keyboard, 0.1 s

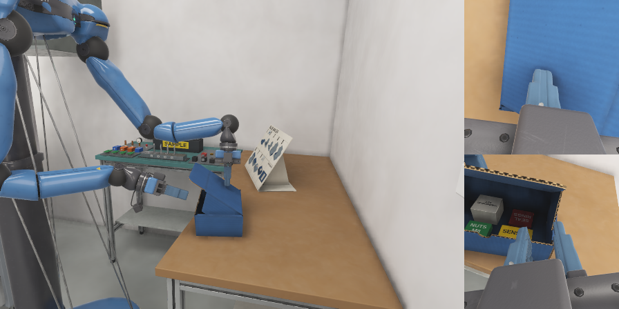R -150 372 874, 95 30 5, 15 -33 -93, 29. L -7 373 1006, 0 97 -26, -100 0 0, 0. Base. Camera 507, 1 25 97, 100 -3 0

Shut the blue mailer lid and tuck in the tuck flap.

R> a5 r6 w6 k3 q2 j1 L> z2
